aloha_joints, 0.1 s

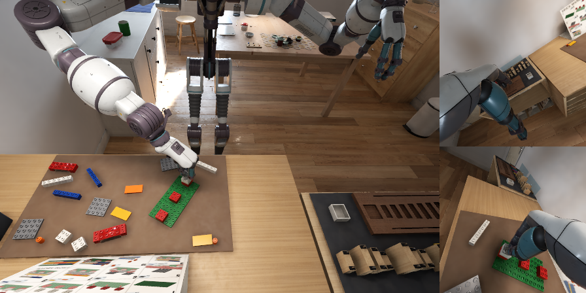R joints 94 47 -104 99 81 -33 -5, 681 -109 84, 0 0 -100, 52 85 0, 0, tips 21 49 154, 25 63 154, 9 55 87. L joints 8 59 44 127 70 -100 14, 455 544 412, 0 0 -100, -100 0 0, 119, tips 21 13 152, 30 -130 154, 6 -130 154. Torso joints 532. Base. Camera 1140 -51 748, -66 9 -74, 6 100 6
[0.144, 1.035, 0.775, 2.216, 1.230, -1.747, 0.238, 1.00, 0.021, 0.013, 0.152, 0.030, -0.130, 0.154, 0.006, -0.130, 0.154, 1.637, 0.818, -1.820, 1.734, 1.419, -0.569, -0.088, 0.00, 0.021, 0.049, 0.154, 0.025, 0.063, 0.154, 0.009, 0.055, 0.087, 0.532, 0.000, 0.000, 0.000]

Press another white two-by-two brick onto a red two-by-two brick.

[0.143, 1.035, 0.772, 2.215, 1.229, -1.746, 0.238, 1.00, 0.021, 0.013, 0.152, 0.030, -0.130, 0.154, 0.006, -0.130, 0.154, 1.640, 0.820, -1.816, 1.737, 1.426, -0.574, -0.091, 0.00, 0.022, 0.052, 0.153, 0.025, 0.065, 0.155, 0.009, 0.055, 0.090, 0.533, 0.000, 0.000, 0.000]
